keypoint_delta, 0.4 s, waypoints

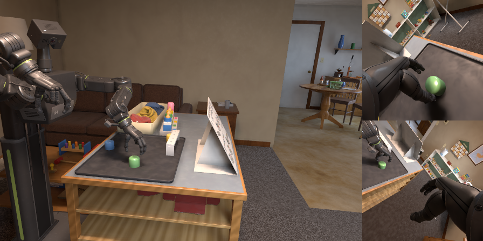R -376 188 728, 0 100 0, 98 0 18, 56, tips 13 5 105, 20 74 105, 5 74 105, -9 34 55, -18 33 50. L -192 445 1042, 0 100 0, -95 0 32, 63, tips 12 -1 105, 20 -77 105, 6 -77 105, -8 -34 56, -18 -32 50. Base. Camera 521, 1 27 96, 100 -4 0

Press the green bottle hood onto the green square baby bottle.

R500500499496500500505500503t500500500i500500500r500500500l501500499 L500539499503499499495499502t500500500i500501500m500501500l500500500 B500501500
